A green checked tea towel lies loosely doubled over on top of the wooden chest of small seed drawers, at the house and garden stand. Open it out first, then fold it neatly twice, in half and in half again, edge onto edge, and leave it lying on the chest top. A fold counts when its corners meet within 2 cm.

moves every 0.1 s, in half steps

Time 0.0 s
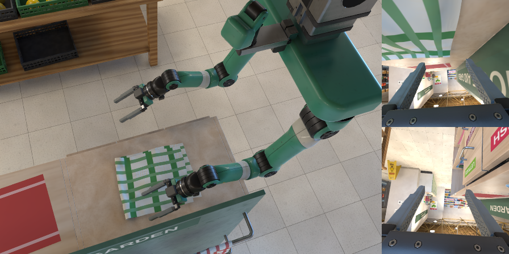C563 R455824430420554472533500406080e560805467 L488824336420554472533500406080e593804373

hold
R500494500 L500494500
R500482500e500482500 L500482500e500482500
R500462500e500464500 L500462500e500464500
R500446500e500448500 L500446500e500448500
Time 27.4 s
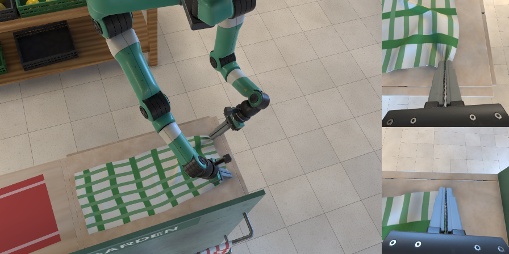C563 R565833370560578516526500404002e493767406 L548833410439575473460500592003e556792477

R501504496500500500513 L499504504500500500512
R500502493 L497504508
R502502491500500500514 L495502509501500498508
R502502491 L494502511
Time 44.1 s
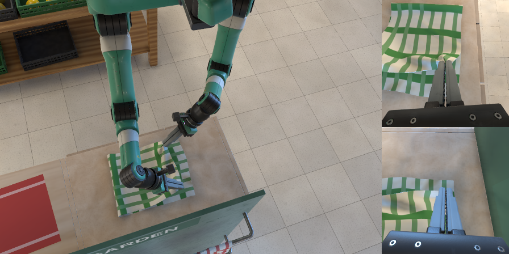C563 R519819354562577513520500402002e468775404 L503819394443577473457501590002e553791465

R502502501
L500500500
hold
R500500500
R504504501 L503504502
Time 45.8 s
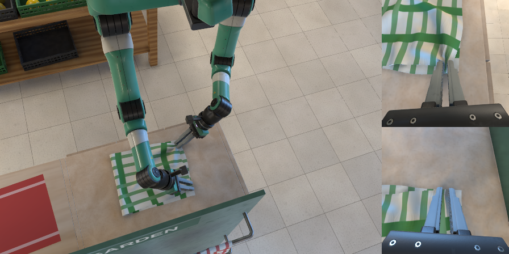C563 R529833359561578513522500402011e473776407 L514833400442576472457500590012e556792476

R502502494 L497504508
R502502491500500500514 L494504511501500498513
R502502491 L493504512
R502504491502500501507 L495504514501500498508
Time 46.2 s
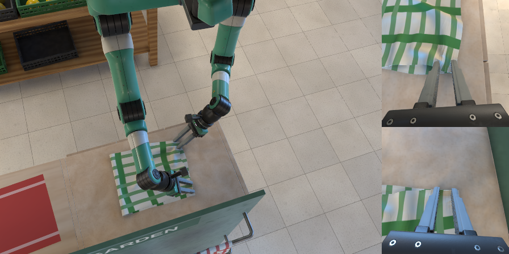C563 R529833357561578513522500402028e473775405 L513833401442577472457500590028e556792477

R501504488 L495504514
R500504490 L493502515
R502504491 L493502520
L492502524
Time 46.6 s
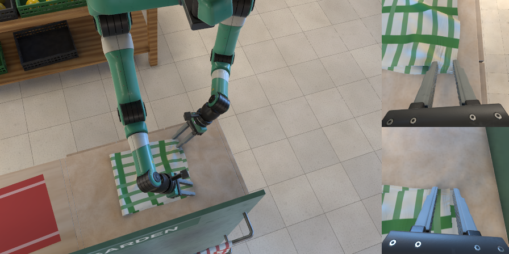C563 R530833356561578515522501402029e474773403 L513833403442577472457500590029e556792479

R501504496 L492502527
R500504497497500500500 L492502527502500501500
L493502525
L494504521
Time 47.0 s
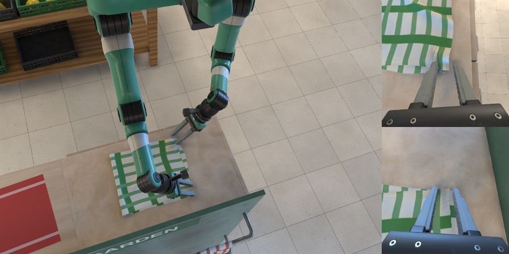C563 R530833356561578514522501402029e474773402 L512833407442576472457500590030e557792483

R500502497
R501500496 L497506508
R502500491 L498506506
R504502485
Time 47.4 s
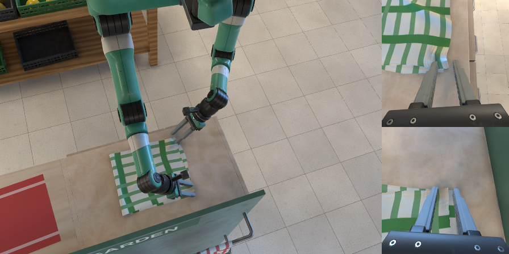C563 R530833355561578514522500402029e474772402 L511833407442576471456501590030e557792484

R504502478
R507502475
R505502476
R506500479
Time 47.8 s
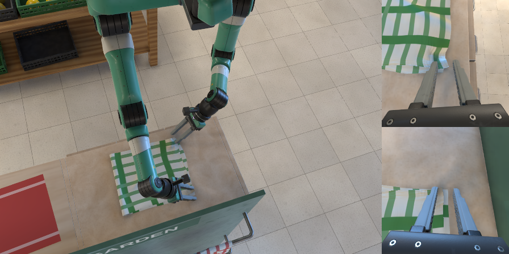C563 R531833351561578514522501402029e476767397 L511833407442576471456501590030e557792484

hold
hold
R500502500
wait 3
R499498502 L498502506504502498500
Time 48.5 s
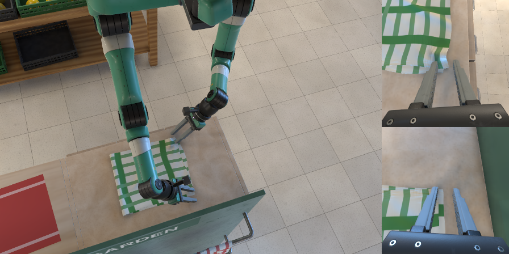C563 R531833350561578514522500402029e476765396 L511833408442576471457501590030e557792484

R499492502499500502500 L498496509
R499478502 L500482507
R499460504499498502531 L499462502503502500530
R499438504500494500500 L501438496
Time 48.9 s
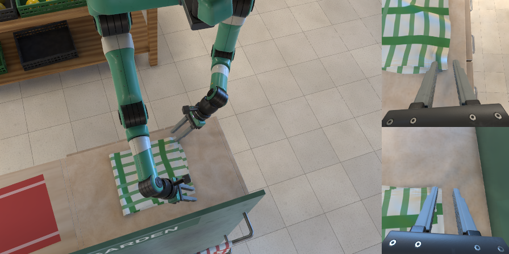C563 R531830350560579513522500402029e476767397 L511831409442577473457500590029e557792484

R500422507500492500540 L500420493502502501540
R500418507500492500536 L502418494500502500540
R500426507500494500500 L502426494500502500527
R501444506 L501446496
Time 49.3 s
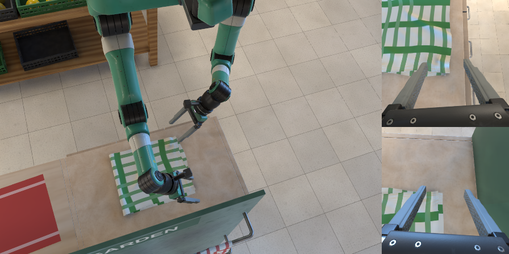C563 R531817351559579515526499403076e476768398 L512818408442577474458499591076e556792478

R500462503503496500500 L501464496
R500478503 L500480497
hold
hold
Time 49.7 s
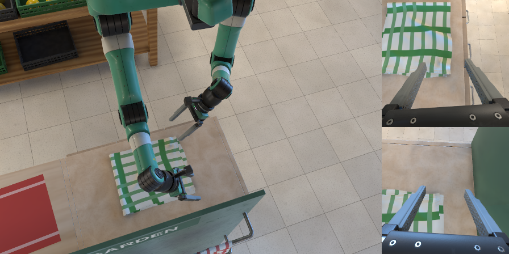C563 R531812352559579517527500404076e476768398 L512813407442577474459499591076e556792475

hold
hold
R498502499500502500500 L492496504504502508500
R496502495498506499500 L484488508511504516500
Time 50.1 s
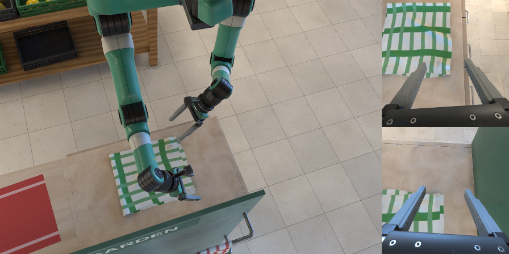C563 R531812352559579517527500404076e476767398 L511813407441577475459498591076e556792475

R490504490497510500500 L468470516521506531500
R484504488497516500500 L456452524530510546500
R479506484499518502500 L449432534539514558500
R477506485500520500500 L452412539544518567500
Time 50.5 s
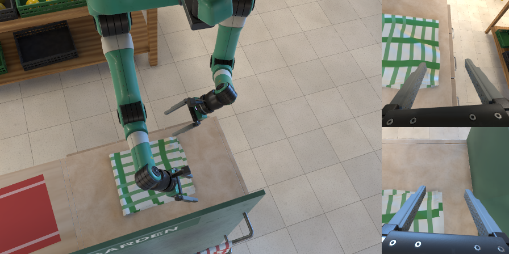C563 R528813350560579512520499402076e474770399 L505806411424564489466476591076e556792471

R476506482500522500500 L462398544548522569500
R477506485498522499500 L472388546546526571500
R477506485497522500500 L485382549545530570500
R477504485497522500500 L497380550545532570500
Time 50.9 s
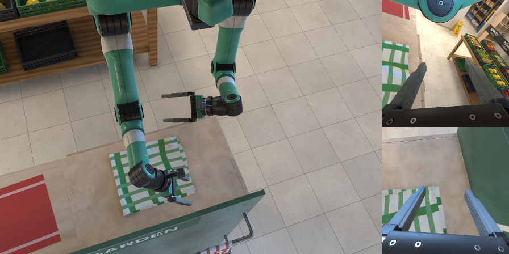C563 R524814347561579503507499400076e472773402 L499789418405529513494444583076e557791465

R477504485500520500500 L508380549546534568500
R475504486500520500500 L519382547546536568500
R475504486500520500500 L528386542546538568500
R475502486500520500500 L538392536544540567500
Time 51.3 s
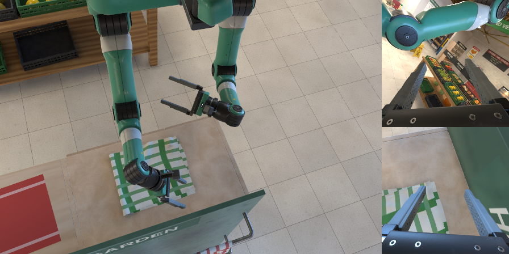C563 R520814345561579496495498400076e469775404 L502769426407486535534430563076e557790462

R477502487500520500500 L545400530544542567500
R477502487500518500500 L551406522544542564500
R476502489498518499500 L559416512544544564500
R474502488498518499497 L563424503544546564497
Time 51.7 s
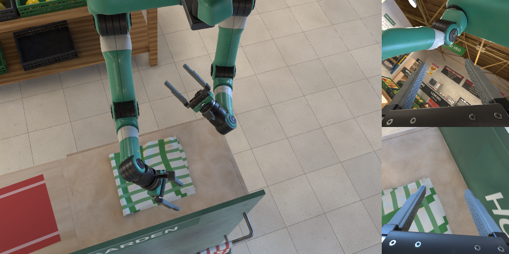C563 R516815343560579489485498401076e468777407 L510753430430444545571437532076e556790461

R474502488498520499500 L568434494542546563500
R474500488500520500500 L572442485544548561500
R475502491500520500500 L574454476542550560500
R475500491498520499500 L574464469539552560500
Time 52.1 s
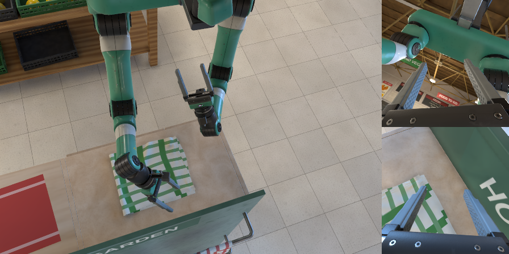C563 R512815341559579482473498404073e466779409 L521742429468415542593464496073e553790460

R475500491498520499500 L573474460535552562500
R473500489498520499500 L573482455532552563500
R473500489498520499500 L572494449531552564500
R472500491500518497500 L570504445527554566500
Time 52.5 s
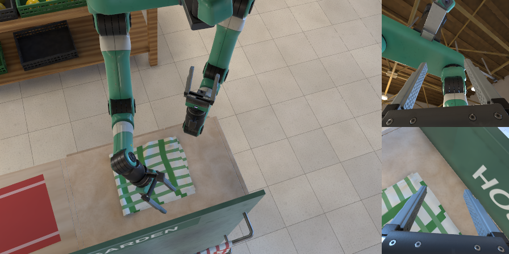C563 R508815339557578474462497407073e464781412 L533739422512404527593502464073e548789459

R472500491500518497500 L566514440523552568500
R472498491500518497500 L560522435519552570500
R472498494498520499500 L555534431518550572500
R471500495498520499500 L550544428515548572500
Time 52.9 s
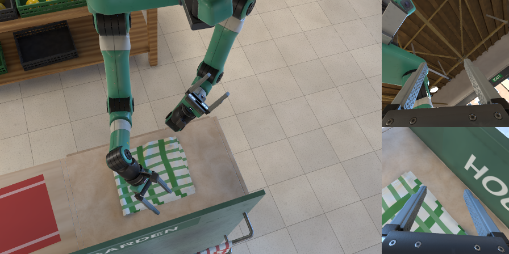C563 R503815338555577468453498412073e463783415 L544742411553416505570540441073e542788457

R472498494498520499500 L541556423514546574500
R472498494500520497500 L532564419513544575500
R472496494500518497500 L521576417513542578500
R471496495500518497500 L512584416512540580500
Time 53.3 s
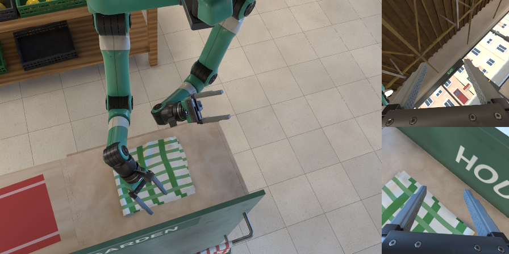C563 R498814337552576462443498418073e462784418 L550752398582446482529567432073e536786455

R471496495498520499500 L500592412513540581500
R470498497497520498500 L488598410513538581500
R470496497497520498500 L475604408513538581500
R470496497498520496500 L465610408513536581500
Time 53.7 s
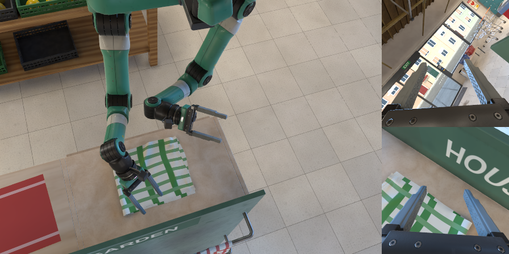C563 R493814336549575455434498425073e461786421 L549768384591489460481574436073e531783451

R470494497498520496500 L455614407515534582500
R470494497498520496500 L448616410515532582500
R467496497498520496500 L440616411515530582500
R467494497498522496500 L433616416515530582500
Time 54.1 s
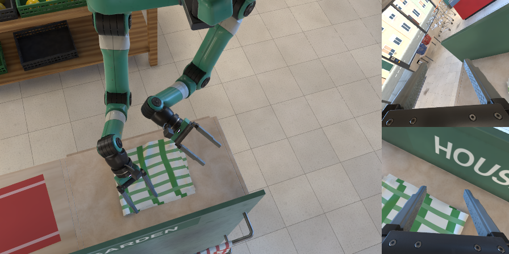C563 R488813336545573449426499433073e460787424 L541787368577533445438560449073e529780447

R466494499498522496500 L431612422515526585500
R467494500497522498500 L428604430513522585500
R468494498497520498500 L431590439511518584500
R471494498497518498500 L433572449509514577500
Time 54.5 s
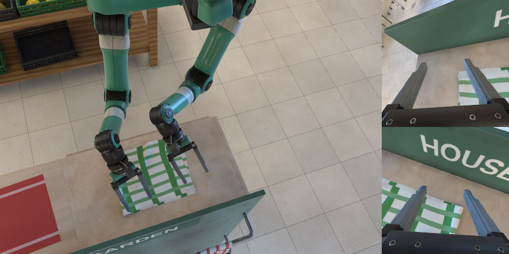C563 R482812335539572442418499443073e459788427 L529804356545567441411526462073e532778441

R477496500500514497500 L450550464507508560500
R483496499498510499500 L465532476506506542500
L483516487502502524500
L492508494501502511500
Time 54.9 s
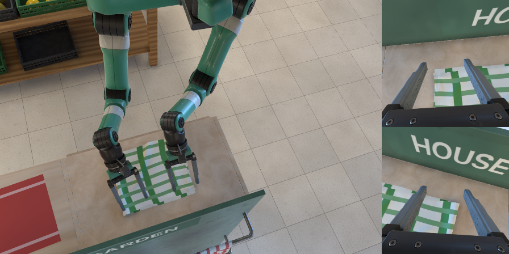C563 R479811335536571439414500449073e459789429 L522811351522578442406501466073e535778438

hold
hold
hold
R500508500500500500493 L502506501500500500494
R496516499500502500474 L503516502500500500479
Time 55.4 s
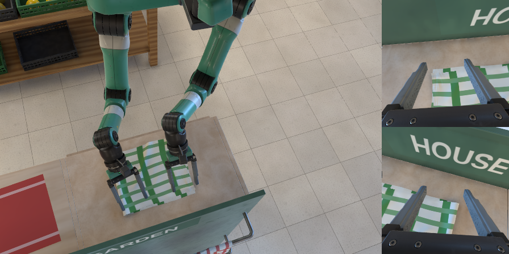C563 R479811335536571439414500449073e459789429 L522811351520579442406499466073e535778438

R489534501503502500500 L505534506
R483552502503504500465 L505552509498498499467
R476570502503506500500 L506572512
R473582502502506501500 L505582514498498499500
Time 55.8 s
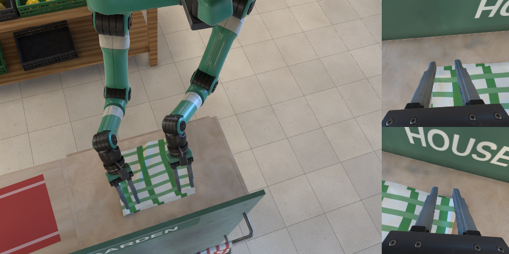C563 R477819335535571439413500451028e458789431 L522819352521579442406500465036e536779441

R473578502502506501500 L506578515
R479564501502506501500 L506564512
R487546500 L504546508
R493532500 L502532504
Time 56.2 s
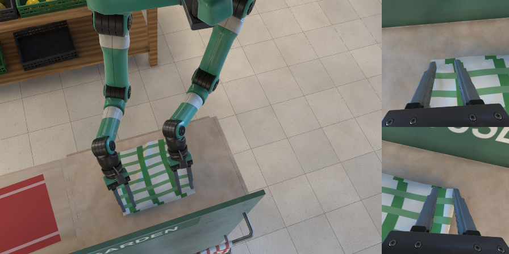C563 R473830336533572439412501453028e458790433 L523830354522578442406500465036e538781443

R497522500 L500522500
R499516502 L500516500
L500510500
hold
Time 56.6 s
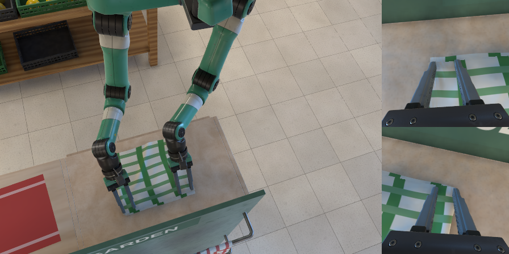C563 R473833336532572438411500454028e458790434 L523833354522578441406500465036e538781444

hold
hold
R502506501502500501490 L497506500502500501490
R503506502503500502490 L496506499503500500490
R505506504503500502490 L491506498503500500490
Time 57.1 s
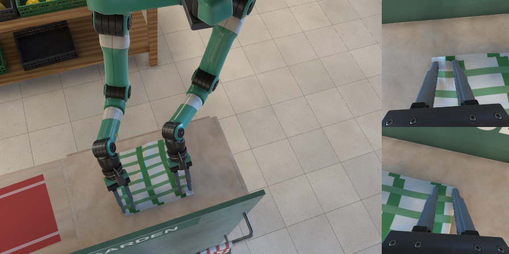C563 R473833336532572439411500454019e458790434 L523833354522578442406500465026e537781443

R508506506502500501490 L488506499502500501490
R508506509502500501491 L488506499502500501490
R511506509503500500491 L487506497502500501490
R510506507503500500495 L488506499502500501492
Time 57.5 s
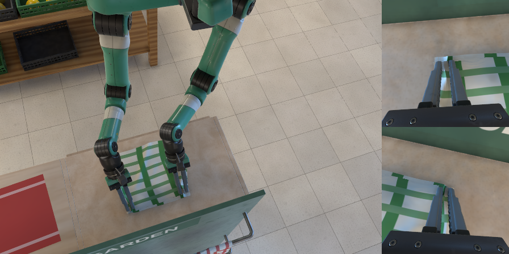C563 R474833336532572439411500454003e458790435 L521833353522578442406500465009e536780442

R511506509503498500495 L488506499502500501493
R510506507 L490506500
L492506501
R505506506 L493506502502500501495
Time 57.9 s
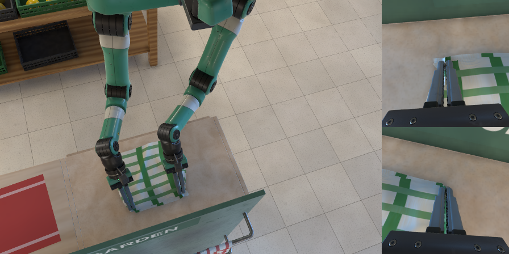C563 R475833337532572439411500454003e459790435 L519833352522578442406500465003e535779441

hold
hold
hold
R503492502498500499500 L499492502500500500500
R503474502495500496500 L500474500497500498500
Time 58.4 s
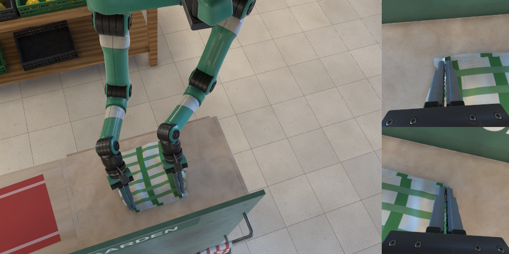C563 R475833337532572439411500454003e459790435 L519833352522578442406500465003e535779441

R504448498486500492500 L502448497488500493500
R503430492479498489500 L503428492476498489500
R506426489469496484500 L506426492465498486500
R507430488465494480500 L507432490459498484500
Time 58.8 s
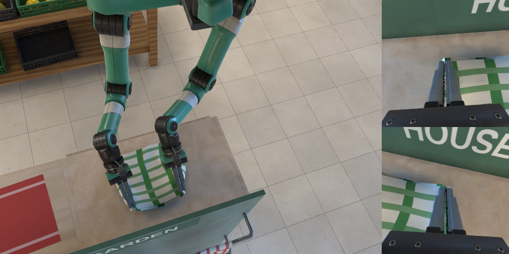C563 R476822336538561431412500452003e459791438 L520822351527568432407500464003e535781444

R506438489461494478500 L509438489457500484500
R506442489460494477500 L507442488455500483500
R506444489460496477500 L508444486455500483500
R507444488460496477500 L507444485456500482500
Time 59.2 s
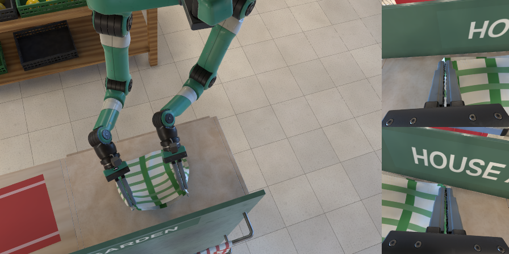C563 R477812334547539421414500449003e458792443 L521812349532546417407500464003e535783449

R507444485460498477500 L507444485456500482500
R507442485463498476500 L507442485456500482500
R506440482463500476500 L509440485455502483500
R508438483463500476500 L511438483455502483500
